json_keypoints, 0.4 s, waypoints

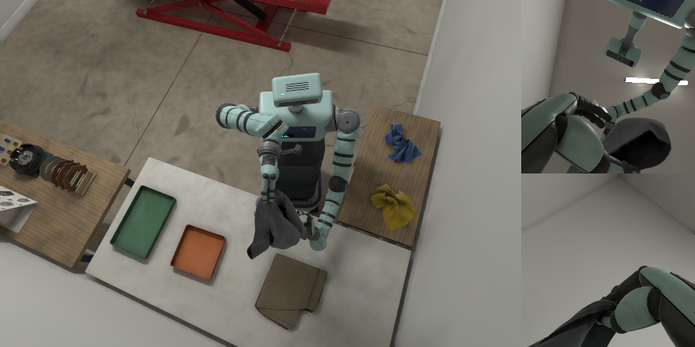R 562 -69 840, 85 -6 -53, 52 -4 85, 0, tips 12 34 105, 18 40 105, 3 40 105. L 505 4 331, 2 -81 58, 61 -45 -65, 62, tips 13 -2 105, 18 -76 105, 3 -76 105. Base. Camera 770 -8 1580, -35 -11 -93, -5 99 -10
{"right": {"points": [459.8, -61.7, 903.1, 556.3, -69.1, 831.5, 566.8, -69.9, 848.5], "thumb": [11.8, 33.7, 104.6], "index": [18.3, 40.0, 104.8], "middle": [3.2, 39.8, 104.6]}, "left": {"points": [501.9, 101.3, 261.7, 529.6, -14.8, 304.7, 479.7, 22.2, 358.3], "thumb": [12.6, -1.8, 104.9], "index": [17.7, -76.4, 105.4], "middle": [3.0, -76.4, 104.9]}, "base": [0.0, 0.0, 0.000]}

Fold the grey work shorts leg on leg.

{"right": {"points": [459.8, -61.7, 903.6, 556.3, -69.1, 831.9, 566.8, -69.9, 849.0], "thumb": [17.3, 69.2, 83.7], "index": [14.3, 16.9, 91.6], "middle": [4.4, 28.4, 97.9]}, "left": {"points": [494.4, 103.2, 274.0, 522.1, -12.8, 317.1, 472.5, 23.9, 370.4], "thumb": [12.6, -1.9, 105.0], "index": [17.7, -76.6, 105.4]}, "base": [-0.1, 0.1, 0.000]}
